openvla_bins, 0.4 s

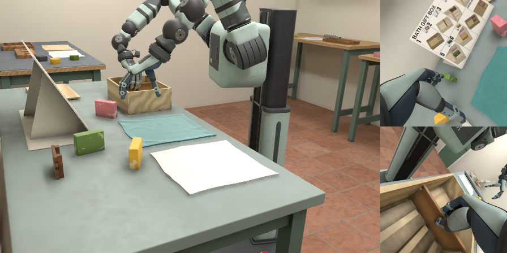R -227 -166 1510, -1 95 30, 63 24 -74, 0, tips 13 31 104, 18 45 105, 3 43 105, -11 41 102. L -141 -93 1028, -2 94 34, 98 -4 17, 81, tips 13 10 103, 18 -89 104, 3 -89 105, -11 -90 102. Base. Camera 423, 2 -94 -34

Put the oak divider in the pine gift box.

128 131 129 128 128 128 0 128 128 128 128 128 128 128 128 128 128 128 128 128 128 128 128 128 128 255 128 128 128 128 128 128 128 128 128 128 128 128 128 128 128
